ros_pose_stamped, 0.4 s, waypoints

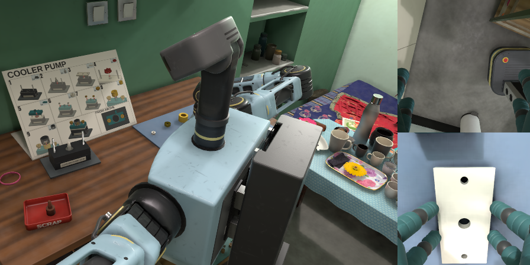R 259 -458 29, 0 -1 -100, -89 46 0, 53, tips 18 -34 131, 19 35 131, -19 35 131, -19 -34 131. L 337 471 221, 0 0 -100, 0 -100 0, 112, tips 19 66 131, 19 -66 131, -19 -66 131, -19 66 131. Base. Camera -160 576 811, 32 -78 -55, -89 -44 11
right_pose: {position: {x: 0.2590, y: -0.4583, z: 0.0291}, orientation: {x: 0.519, y: -0.855, z: 0.003, w: 0.002}}
right_gripper: {position: 0.0527}
right_thumb: {thumb_x: 0.0184, thumb_y: -0.0336, thumb_z: 0.1308}
right_index: {index_x: 0.0186, index_y: 0.0352, index_z: 0.1309}
right_middle: {middle_x: -0.0186, middle_y: 0.0349, middle_z: 0.1309}
right_ring: {ring_x: -0.0186, ring_y: -0.0339, ring_z: 0.1309}
left_pose: {position: {x: 0.3371, y: 0.4707, z: 0.2212}, orientation: {x: 1.000, y: 0.000, z: -0.001, w: 0.001}}
left_gripper: {position: 0.1117}
left_thumb: {thumb_x: 0.0186, thumb_y: 0.0661, thumb_z: 0.1310}
left_index: {index_x: 0.0186, index_y: -0.0661, index_z: 0.1310}
left_middle: {middle_x: -0.0186, middle_y: -0.0661, middle_z: 0.1310}
left_ring: {ring_x: -0.0186, ring_y: 0.0661, ring_z: 0.1310}
base: {forward: 0.0000, left: 0.0000, turn_left: 0.000}

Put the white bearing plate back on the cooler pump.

right_pose: {position: {x: 0.2761, y: -0.4347, z: 0.1052}, orientation: {x: 0.519, y: -0.855, z: 0.003, w: 0.002}}
right_gripper: {position: 0.0377}
right_thumb: {thumb_x: 0.0184, thumb_y: -0.0227, thumb_z: 0.1290}
right_index: {index_x: 0.0186, index_y: 0.0175, index_z: 0.1276}
right_middle: {middle_x: -0.0186, middle_y: 0.0180, middle_z: 0.1281}
right_ring: {ring_x: -0.0186, ring_y: -0.0168, ring_z: 0.1278}
left_pose: {position: {x: 0.3370, y: 0.4708, z: 0.2211}, orientation: {x: 1.000, y: 0.000, z: -0.001, w: 0.001}}
base: {forward: 0.0001, left: 0.0000, turn_left: 0.000}
